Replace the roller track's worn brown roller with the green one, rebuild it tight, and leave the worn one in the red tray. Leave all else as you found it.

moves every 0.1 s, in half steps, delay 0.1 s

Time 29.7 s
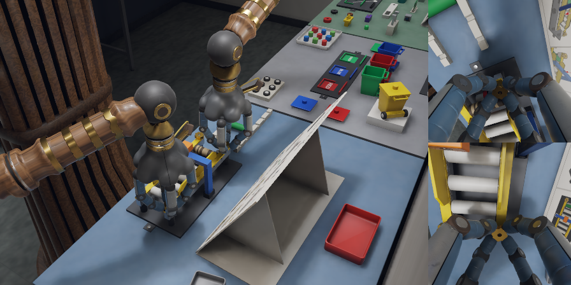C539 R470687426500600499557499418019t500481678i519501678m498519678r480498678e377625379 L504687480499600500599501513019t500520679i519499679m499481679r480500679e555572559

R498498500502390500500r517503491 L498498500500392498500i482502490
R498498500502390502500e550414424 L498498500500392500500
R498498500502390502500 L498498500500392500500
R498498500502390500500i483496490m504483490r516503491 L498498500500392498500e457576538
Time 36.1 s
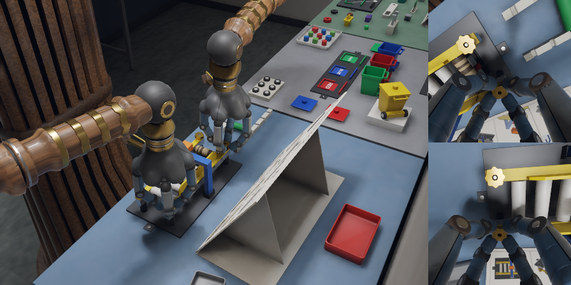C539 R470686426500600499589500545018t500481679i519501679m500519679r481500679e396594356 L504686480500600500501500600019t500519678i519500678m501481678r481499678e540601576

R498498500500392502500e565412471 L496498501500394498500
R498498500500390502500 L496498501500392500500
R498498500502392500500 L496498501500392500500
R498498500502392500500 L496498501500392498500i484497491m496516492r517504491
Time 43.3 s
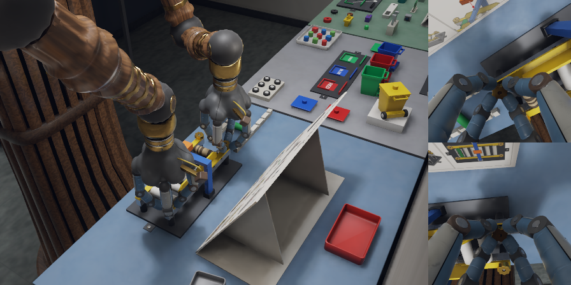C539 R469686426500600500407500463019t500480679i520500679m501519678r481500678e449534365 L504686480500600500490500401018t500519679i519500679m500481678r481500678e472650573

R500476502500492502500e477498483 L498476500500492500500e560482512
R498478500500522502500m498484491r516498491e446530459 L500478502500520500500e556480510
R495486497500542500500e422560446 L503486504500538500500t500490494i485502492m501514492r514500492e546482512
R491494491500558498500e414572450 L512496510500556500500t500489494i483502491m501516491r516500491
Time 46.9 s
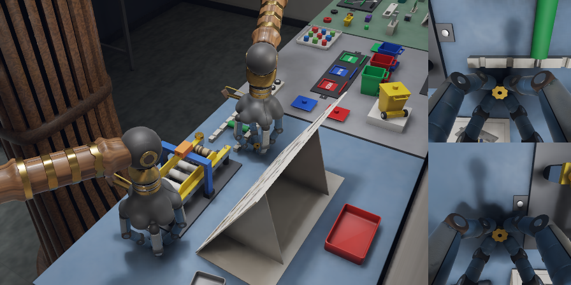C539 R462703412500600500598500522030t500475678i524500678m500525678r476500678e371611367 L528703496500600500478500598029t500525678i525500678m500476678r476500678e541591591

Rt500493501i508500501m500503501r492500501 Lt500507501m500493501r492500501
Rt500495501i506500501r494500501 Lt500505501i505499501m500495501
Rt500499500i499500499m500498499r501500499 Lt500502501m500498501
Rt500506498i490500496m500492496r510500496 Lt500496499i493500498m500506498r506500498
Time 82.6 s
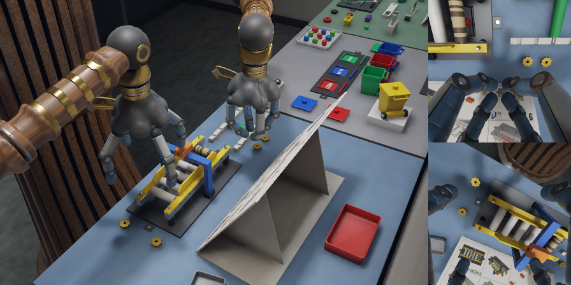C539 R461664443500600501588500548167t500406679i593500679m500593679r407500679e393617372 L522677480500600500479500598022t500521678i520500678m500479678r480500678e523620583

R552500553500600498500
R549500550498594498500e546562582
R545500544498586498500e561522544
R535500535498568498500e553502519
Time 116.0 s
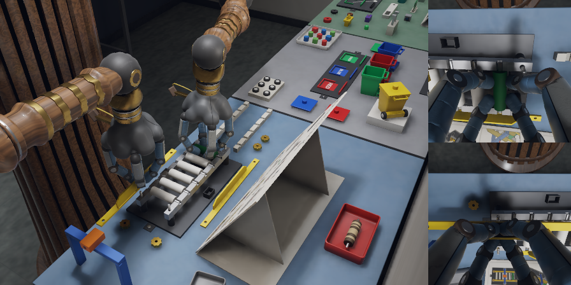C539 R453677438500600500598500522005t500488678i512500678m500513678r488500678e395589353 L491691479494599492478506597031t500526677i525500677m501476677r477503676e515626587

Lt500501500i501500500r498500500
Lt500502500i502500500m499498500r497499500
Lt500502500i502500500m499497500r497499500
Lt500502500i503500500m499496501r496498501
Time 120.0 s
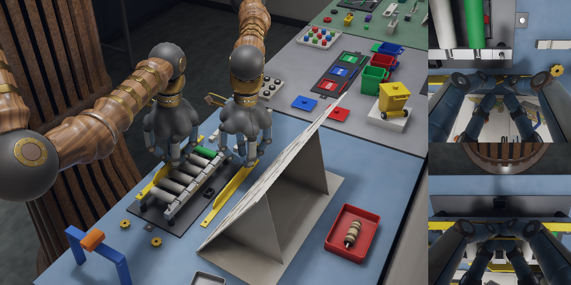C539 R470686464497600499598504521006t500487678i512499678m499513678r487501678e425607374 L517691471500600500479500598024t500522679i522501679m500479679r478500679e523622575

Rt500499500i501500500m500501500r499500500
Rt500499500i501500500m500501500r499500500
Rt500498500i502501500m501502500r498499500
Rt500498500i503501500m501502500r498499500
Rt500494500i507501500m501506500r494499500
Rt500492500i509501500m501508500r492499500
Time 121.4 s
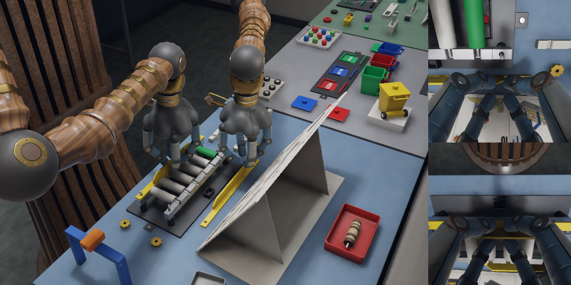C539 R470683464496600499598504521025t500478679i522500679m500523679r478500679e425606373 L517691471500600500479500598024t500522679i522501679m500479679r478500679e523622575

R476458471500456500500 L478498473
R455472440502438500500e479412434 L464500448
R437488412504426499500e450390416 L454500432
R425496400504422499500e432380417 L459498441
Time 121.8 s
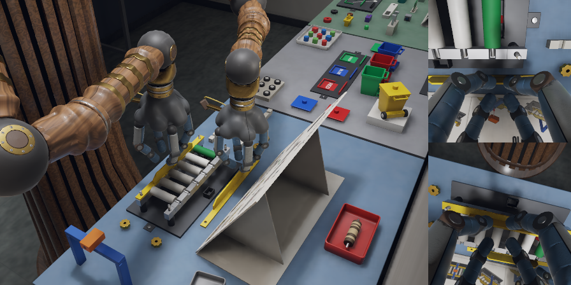C539 R461676452498600498578502562037t500472679i528500679m500528679r472500679e420588360 L510691460500600500479500598024t500522679i522500679m500479679r478500679e522625564

R423500398504420499500 L472498462
R428510403502416500500 L486498484
R433526413500412500500
R453552438500414500500 L501498504
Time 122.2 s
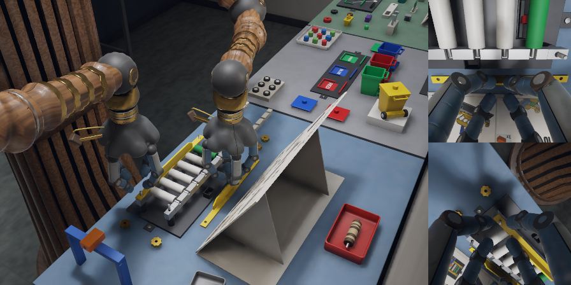C539 R445679430500600500524500597037t500471679i528500679m500528679r472500679e406562347 L506691455500600500479500598024t500522679i522500679m500479679r478500679e522626558

R473574463500422502500
R488568484500444502500e525510509
R495544495500468502500e499528504
R496520503500486500500e492524503
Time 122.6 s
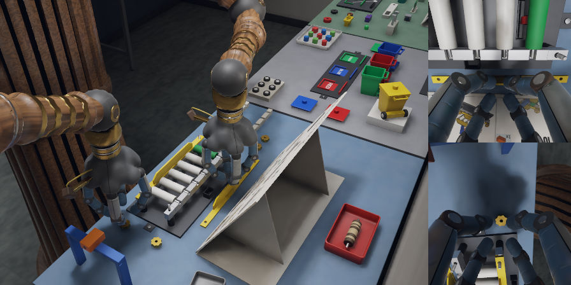C539 R442692425500600500482500598037t500471679i528500679m500528679r472500679e409562347 L507691455500600500479500598024t500522679i522500679m500479679r478500679e522626558

Re498510502
R498498502498500500500
hold
hold
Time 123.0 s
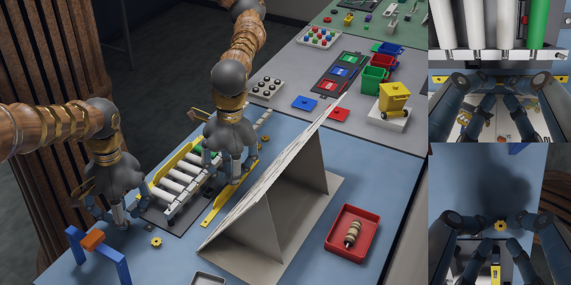C539 R441694425500600500478500598037t500471679i528500679m500528679r472500679e409563347 L506691455500600500479500598024t500522679i522500679m500479679r478500679e522626558

hold
R500498502 L500500502
R501498504
hold
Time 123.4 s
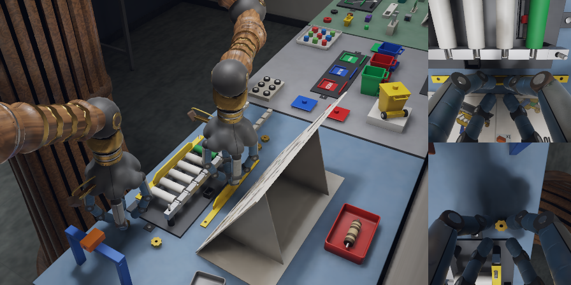C539 R442694425499600500478500598037t500471679i528500679m500528679r472500679e409563348 L507691455500600500479500598024t500522679i522500679m500479679r478500679e522626558

L500498502
hold
hold
R500496502500484500500e486508498 L498516502
R500494502500464500500e477510495 L498534502t500497500i497500500m500503500r503500500
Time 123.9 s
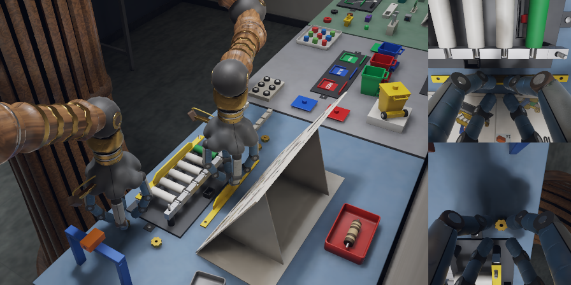C539 R442693425499600500470500595037t500471679i528500679m500528679r472500679e408564347 L507694455500600500479500598024t500522679i522500679m500479679r478500679e521626558

R498492502500440500500 L498538502t500495500i494500500m500505500r506500500
R498490502500418500500e568446509 L498532502500498500500t500495500m500505500
R500488502500416500500e553450507 L501518504t500495500i494500500m500506500r506500500
R499488504500424500500e525474505 L500506502500500500500t500495500i494500500m500506500r506500500
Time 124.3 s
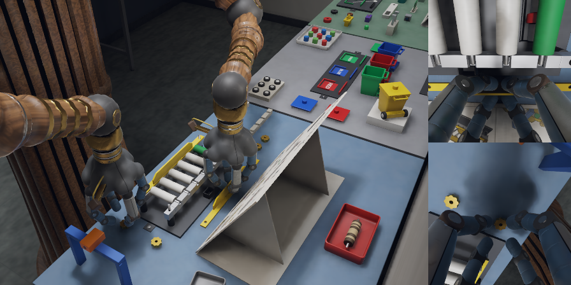C539 R442692424500600500427500568037t500471679i528500679m500528679r473498678e416556348 L507700455500600500478500597013t500516679i516500680m500484679r484500679e519628559

R497496505500428500500r498503500e507498503 Lt500495500i494500500m500506500r506500500
R498506502500426500500r499501500e498506498 Lt500498499i496499498m500504498r504500498
R500510500500420500500e494514501 Lt500494495i490499493m501510493r511500493
R500510500500418500500e494510499 L500498502t500491494i486499491m501513491r514501490
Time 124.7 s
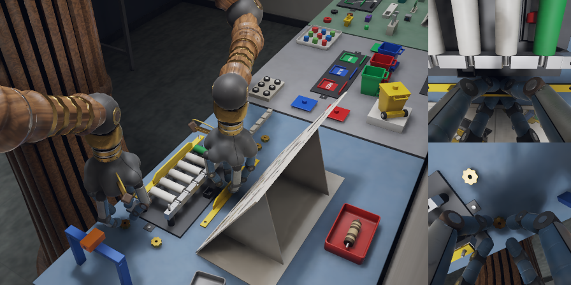C539 R442693425500600500400500508037t500471679i528500679m500528679r472500679e416557348 L507700455500600500478500598007t500514678i513501679m500487679r487499679e520628558

R498508502500434500500e494510499 L500488502i488499492r513501492
R499504504500454500500e493506497 L498474502
R498502502500476500500 L496456503t500493496m501511494
L492438503
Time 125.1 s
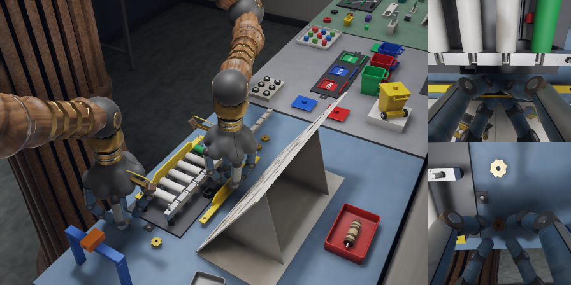C539 R442694425500600500402500478037t500471679i528500679m500528679r472500679e415559348 L506693455500600500478500598006t500513678i513501678m500487678r487499678e521627558

L476422499t500492495i488498493m501512493
L455416498t500491495i486498492m501514492r514502492e526476472
L429444498t500490494i484498491m501515491r516502490e531470463
L412478494t500489494i484498490m501516490r517502490e520480457
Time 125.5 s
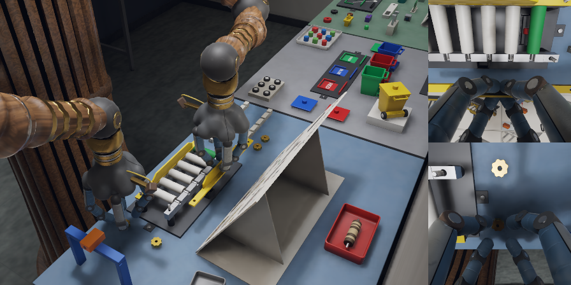C539 R442694425500600500402500479037t500471679i528500679m500528679r472500679e415559348 L495679454500600500478500598006t500513678i512501678m499487678r488499678e525622554

L427500496e517482461
L456506500r517503490e511488476
L482506503
R501498504 L494502503t500491495i487498493m502513493r514503492
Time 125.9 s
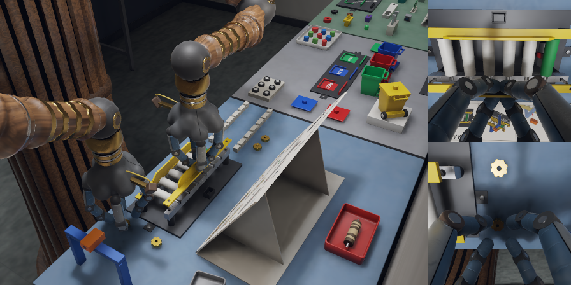C539 R442694425500600500402500479037t500471679i528500679m500528679r472500679e415559348 L486680453501600500478500598006t500513678i512501678m499488678r488499678e527620548

Lt500493496i489498494m502511494r511503493
L500498502
hold
hold
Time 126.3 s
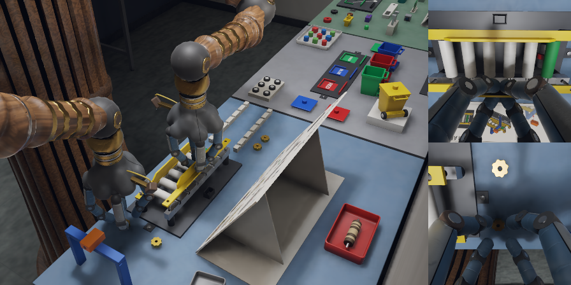C539 R442694425500600500402500479037t500471679i528500679m500528679r472500679e415559348 L486680454500600500478500598006t500513678i512501678m499487678r487499678e527621548

L498504502
L498512502500500498500
L500514502
L500512502
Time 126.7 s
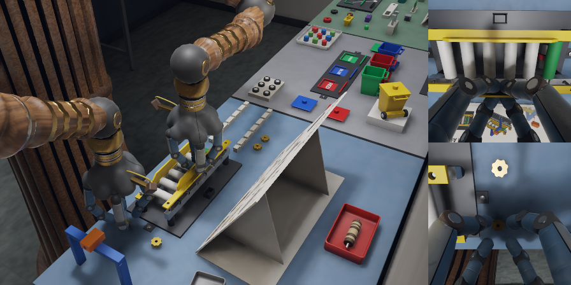C539 R442694425500600500402500479037t500471679i528500679m500528679r472500679e415559348 L486682453501600500478500598006t500513678i512501678m499487678r487499678e527621548

L499508504i489497494r512504494
L499502504498498500500
hold
L500498502500500500500
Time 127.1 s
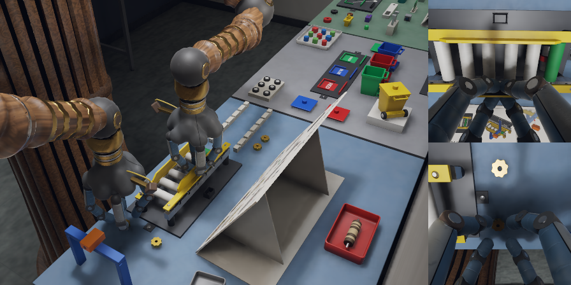C539 R442694425500600500402500479037t500471679i528500679m500528679r472500679e415559348 L486683454500600500477500597006t500513678i513501678m500487678r487500679e526622549

L500500502
L500512502
L498522502
L498514502
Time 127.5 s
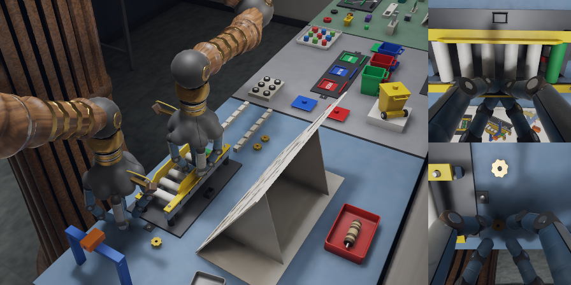C539 R442694425500600500402500479037t500471679i528500679m500528679r472500679e415559348 L486686453501600500477500597006t500513678i512501678m500487678r487500679e526622549

Lt500494497i492497496m502508496r509504495
Lt500498499i497499499m501503499r503501499
L500502502t500501500i501500500m500499500r499500500
Lt500501500i501500500m500499500r499500500
Lt500502500i502500500m500498500r498500500
Lt500502500i503499500m500497500r497501500
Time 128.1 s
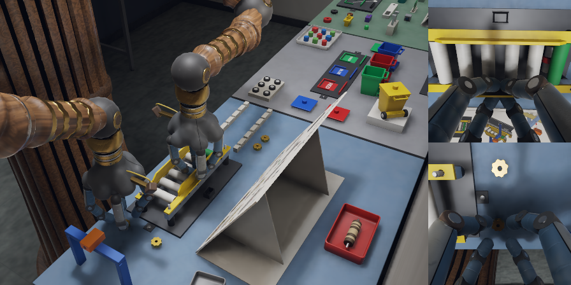C539 R442694425500600500402500479037t500471679i528500679m500528679r472500679e415559349 L486686453501600500477500597010t500515678i514502679m499486679r486499679e525622549

Lt500506500i507499500m501494500r493501500
Lt500508500i508499500m501493500r493501500
Lt500508500i505499500
Lt500506500
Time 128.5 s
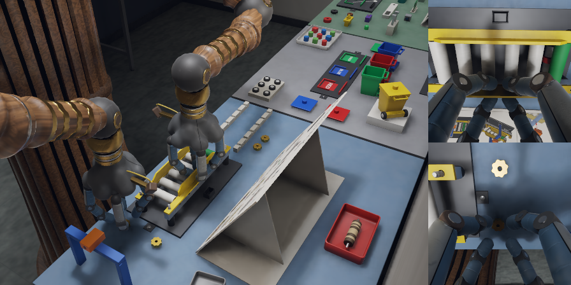C539 R442694425500600500402500479037t500471679i528500679m500528679r472500679e415559348 L486686453501600500477500597025t500523678i521500678m500479678r479500679e525622549

Lt500504501
Lt500499501
L498496502t500497501i501500501
L498480502t500497500
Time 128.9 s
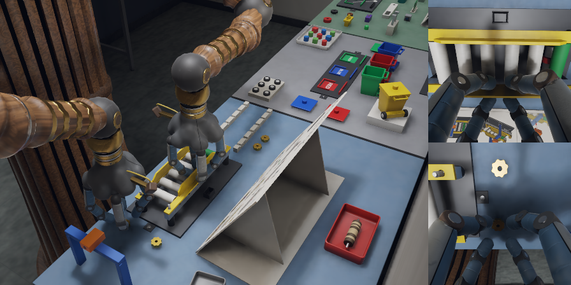C539 R442694425500600500402500479037t500471679i528500679m500528679r472500679e415559348 L486686453500600500477500597026t500524679i521500679m500478679r478500679e525622549

L501464506500498498500t500502500i505500500m500496500r496500500
L512456516500484498500t500506500i506500500m500494500r494500500
L527458531500466500500e518482528
L546472554500454502500t500503500e526474557
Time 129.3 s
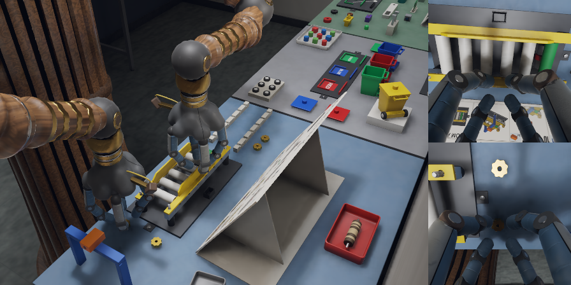C539 R442694425500600500402500479037t500471679i528500679m500528679r472500679e415559348 L489678457501600500465501594035t500528679i527500679m500473678r473500679e528620552

L567486573500448500500e528468587
L577494584500446500500r499500500e521468602
L577498588500446502500e497482607
L577500588500446502500e477498608
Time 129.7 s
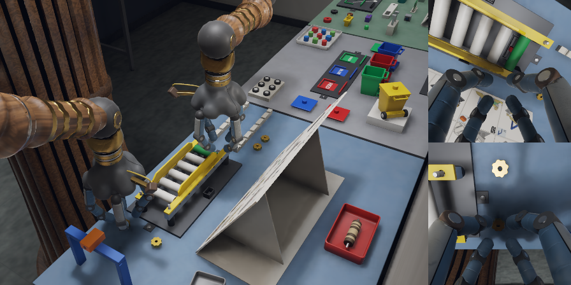C539 R442694425500600500402500479037t500471679i528500679m500528679r472500679e415559348 L505676474501600499430501572036t500528679i528500679m500472679r472500679e530615575

L577498586500446500500e468500602
L577498586502446500500e463500592
L577502586502444500500e457502583
L574514582502440500500e450508574
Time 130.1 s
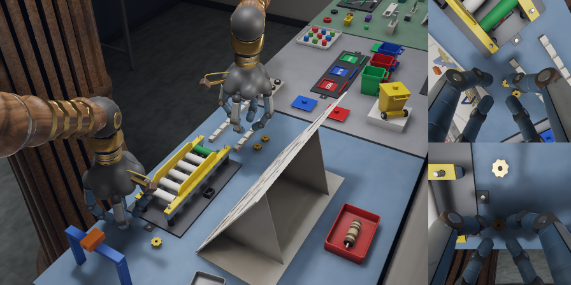C539 R442694425500600500402500479037t500471679i528500679m500528679r472500679e415559348 L523676493500600499407500536036t500528679i528500679m500472679r472500679e521615598

L569530575502438500500e444518558
L550558555502438500500e440532533
L529576534502442500500e443540512
L510564515500460498500
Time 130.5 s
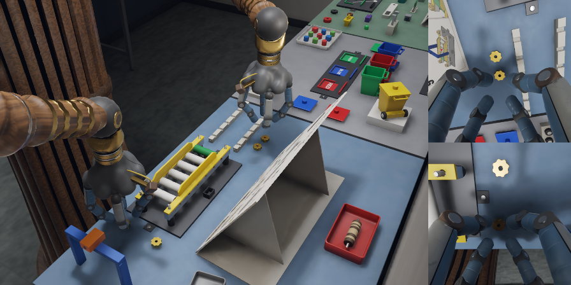C539 R442694425500600500402500479037t500471679i528500679m500528679r472500679e415559349 L535690506499600500401499486037t500528679i528500679m500472679r472500679e508621607

L501542504500478498500
L498520500502490498500
hold
hold
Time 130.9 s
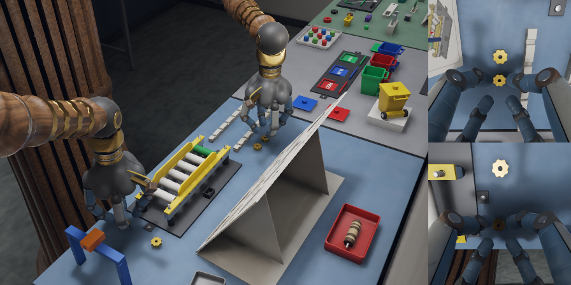C539 R442694425500600500402500479037t500471679i528500679m500528679r472500679e415559349 L535694506500600500402500479037t500528679i528500679m500472679r472500679e504624606

L498498500
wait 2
L498498498
L496498499
hold
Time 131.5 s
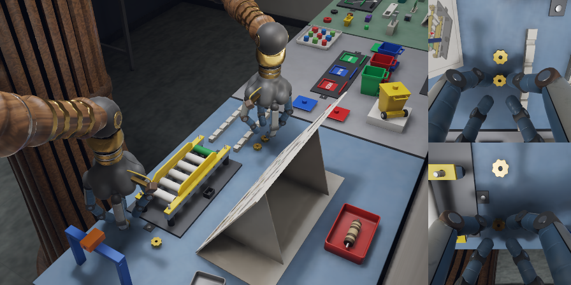C539 R442694425500600500402500479037t500471679i528500679m500528679r472500679e415559349 L534694506500600500402500479037t500528679i528500679m500472679r472500679e504624606

hold
hold
R497518505e484530500 L498518500
R497536507t500504500i497500500m500497500r502500500e470556502 L500536498t500497500i496500500m500502500r503500500
R497540505t500506500i495500500m500495500r505500500e468558504 L498540498t500495500i494500500m500504500r505500500
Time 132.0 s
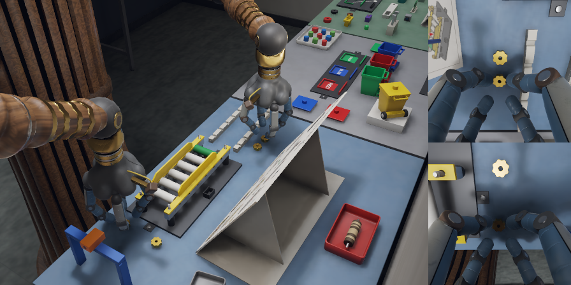C539 R442698426499600500402499479036t500472679i528500679m500528679r472500679e411565349 L534698506500600500402500479036t500528679i527500679m500472679r472500679e503625605

R498534502t500506500m500495500e472546504 L498534500t500495500m500504500r505500500
R498522502t500506500i495500500m500494500r505500500e484528502 L498520502t500495500i494500499m500505500r506500500
Rt500506500i495500500m500494500r505500500 L498506500498500500500t500495500i494500499m500505500r506500500
Rt500505500i495500500m500494500r505500500 Lt500495500i495500500m500505500r505500500
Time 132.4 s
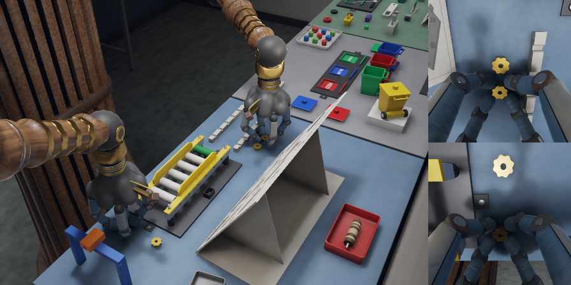C539 R442702426500600500402500478023t500479679i522500679m500522679r477500679e407571349 L534702506500600500402500479025t500522679i521500679m500477679r478500679e502626605

Rt500501500i495500500m500499500r505500500 L500502500t500495500i500499500m500505500r501500500
Rt500503499i498500500m500497499r501500500 Lt500498498i496500498m500503498r504500498
R498502500t500507496i492500495m499491495r507500496 L500502500t500493496i489500494m500510494r511500494
R498492500t500512494i486500492m500484492r513500492 L498492500t500489493i483500490m500516490r518500490
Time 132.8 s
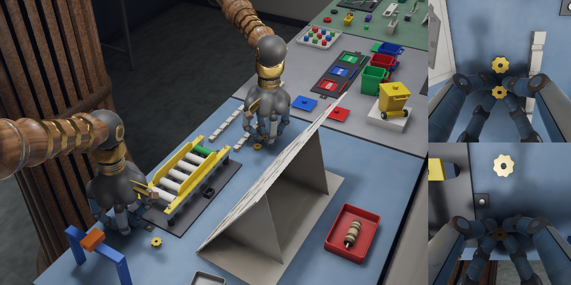C539 R442702426500600500402500478020t500481680i520500680m500521680r480500679e408571349 L534702506500600500402500479020t500519679i519500679m500480679r480500679e502626605

R498478500500498500500t500514492i482500489m500480488r518500489e497486496 L494476499500498500500t500488494i482500490m500517491r518500490
R498458500500486500500m500480489e485480492 L477460495500490500500
R499444504500470500500r517500491e497464490 L452450489500484498500t500489494
R508428515500452500500m500481490 L418450477500478498500
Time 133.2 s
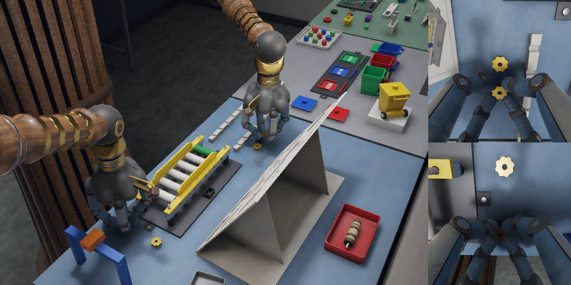C539 R442694426500600500405500467018t500482679i519500678m500520679r481500678e406566348 L529695504500600500404500472019t500518678i518500678m500480678r480500679e500627605

R520418527500438500500 L393456469500474500500m501516491
R538440543500438500500 L382464466500472502500e488522469
R546472554500448500500 L380466466502472502500e522504469
R534494544500464502500 L382468468502474502500e549490463
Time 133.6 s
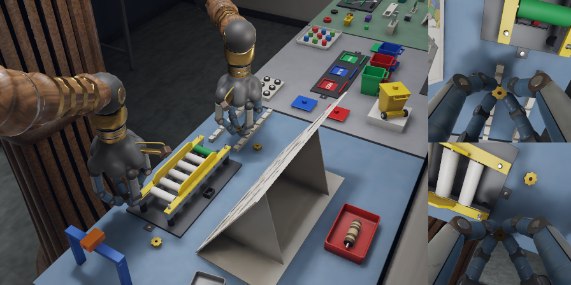C539 R448682433500600500426500433018t500482679i519500678m500520679r481501678e428552353 L508687498500600499411500455019t500518678i518500678m500480678r480500678e498632600

R517504522500480502500 L391472469500476502500e560484455
R505504507500490500500 L418482477500482502500e535496461
L447494485500488502500e502510473
L475500493
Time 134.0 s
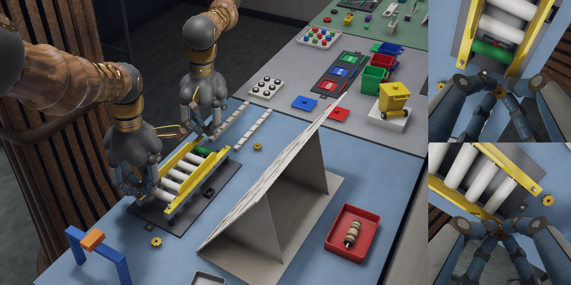C539 R452682438499600500436499423018t500482679i519500678m500520679r481501678e435551356 L487682492500600500420500441019t500518678i518500678m500480678r480500678e505631592

hold
hold
R500500502
hold
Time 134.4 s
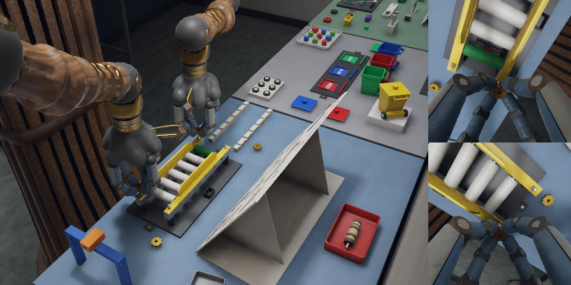C539 R452682438500600500436499423018t500482679i519500678m500520679r481501678e434551356 L486682491500600500420500440019t500518678i518500678m500480678r480500678e504631592

hold
R496500501
hold
hold
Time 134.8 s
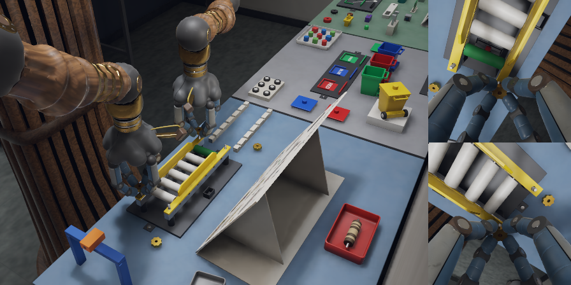C539 R452683438500600500436499423018t500482679i519500678m500520679r481501678e434551356 L486682491500600500420500440019t500518678i518500678m500480678r480500678e504631592

R498498500
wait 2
R498500500500486500500 L498500500500482500500
R498502502500472498500 L498500500500462500500
R498504502502464498500 L498502500500448498500i483501491r518499490
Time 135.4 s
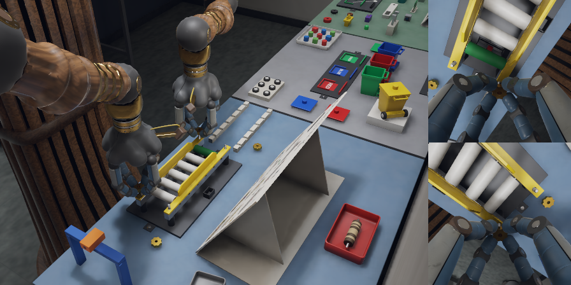C539 R452683437500600500445500417018t500482679i519500678m500520679r481501678e437549357 L486683491499600500429499430019t500518678i518500678m500480678r480500678e500634592

R498506502500462500500e529482516 L498506500500444498500
R498512500500476500500 L498512500500464500500
R498516502500492500500 L498516500
L498512500
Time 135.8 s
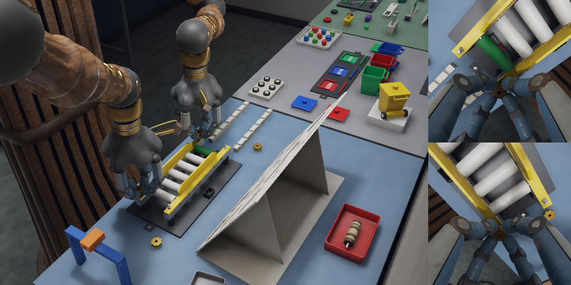C539 R451686438500600500461500408018t500482679i519500678m500520679r481500678e440548359 L486685491500600500450499413019t500518678i519500678m500480678r481499678e493637593

R498502500500500500500
L498498500500500498500
hold
hold
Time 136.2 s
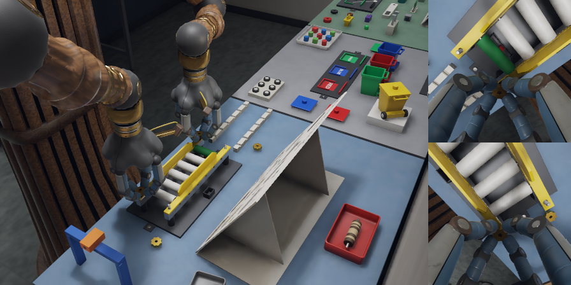C539 R452686438500600500461500408018t500482679i519500678m500520679r481500678e441549359 L486686491501600500450500413019t500518678i519500678m500480678r481499678e493637593

R498500500500546500500 L498500500500546500500
R498500500500594500500 L498500500500594500500
R498500500500608500500e402586463 L498498500500608500500
R496500499500608500500 L498498500500608500500
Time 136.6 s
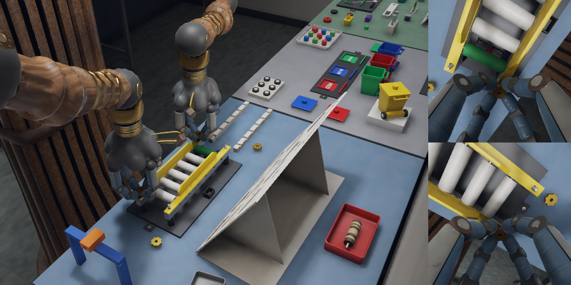C539 R452686438500600500418500442018t500482679i519499678m501520679r481501678e427561353 L486686491501600500412501452019t500518678i519500678m500480678r481500678e508629592

R496500501500610498500i483501491m500480489r516499491 L498500500500610500500
R498500500500610498500e400592494 L500500502500610502500
R498500500500608500500 L500498502500608502500e597414460
R496500501500608500500 L500498500500608500500
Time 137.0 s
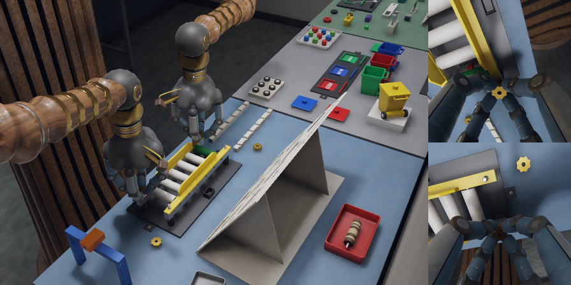C539 R452686437500600501403500522018t500482679i519499679m501519679r481500678e405580351 L486686491501600500406501534019t500518678i519500678m500480678r481500678e530612585

R496500501498608500500e409594525 L500498500500610500500
R498500500498608500500 L500498500500610502500
R496500503500608500500 L500500500500608502500
R496500503500608500500e419592556 L500498500500608500500e559406429
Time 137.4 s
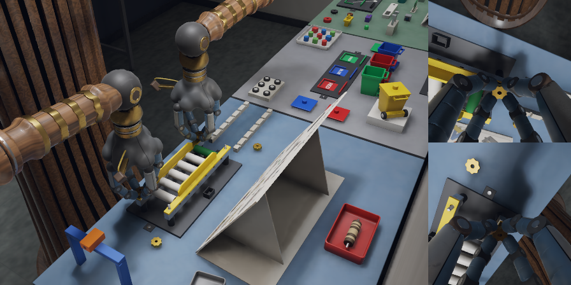C539 R452686437500600501461499592018t500482679i519499679m501519679r481500678e385600358 L486686492501600500472500596019t500518678i518500678m500480678r481500678e546592572

R498500502498608500500 L498498500500608500500
R498500502498610500500e432588574 L498500500500608500500
R498500502498608500500 L500498500500610502500
R498500502498608500500e442580587 L498498500500610502500e523406408
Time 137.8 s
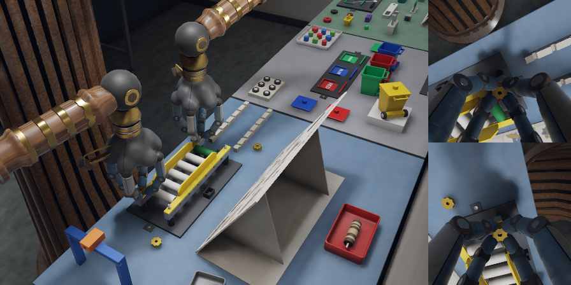C539 R451686437500600500542500591018t500482679i519499679m501520679r481500678e369619374 L486686492501600500553500585019t500519678i519500678m500480678r481500678e555572555

R498500502500608500500 L498500498500608500500
R498500502500608500500e455568595 L498498498500608500500
R498500502498608500500t500513493i483502490m499481489r517498490 L498498500500608500500t500488493i483500490m500515492r517500490
R498500502498608500500e473556597 L498498500500608502500e487414397
